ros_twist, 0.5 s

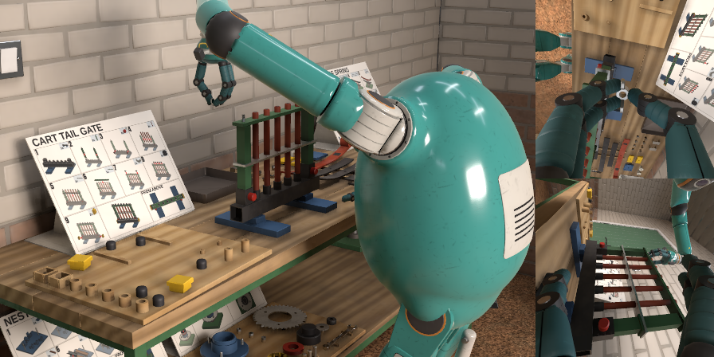R 287 -174 962, 23 95 21, -23 -16 96, 126, tips 0 -75 146, 12 74 147, -12 74 147. L 487 163 1191, -1 0 -100, 98 18 -1, 6, tips 0 12 145, 12 -11 146, -12 -10 146. Base. Camera -721 1568 1523, 58 -77 -28, -80 -60 -1

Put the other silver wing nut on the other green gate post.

right_twist: {linear: {x: 0.000, y: 0.000, z: 0.000}, angular: {x: 0.00, y: 0.00, z: 0.00}}
right_gripper: {position: 0.126}
right_thumb: {thumb_x: 0.000, thumb_y: 0.000, thumb_z: 0.000}
right_index: {index_x: 0.000, index_y: 0.000, index_z: 0.000}
right_middle: {middle_x: 0.000, middle_y: 0.000, middle_z: 0.000}
left_twist: {linear: {x: -0.071, y: -0.072, z: -0.008}, angular: {x: 0.00, y: -0.01, z: -0.07}}
left_gripper: {position: 0.000}
left_thumb: {thumb_x: 0.000, thumb_y: 0.002, thumb_z: 0.002}
left_index: {index_x: 0.000, index_y: 0.002, index_z: -0.001}
left_middle: {middle_x: 0.000, middle_y: 0.000, middle_z: 0.000}
cmd_vel: {linear: {x: 0.000, y: 0.000}, angular: {z: 0.000}}
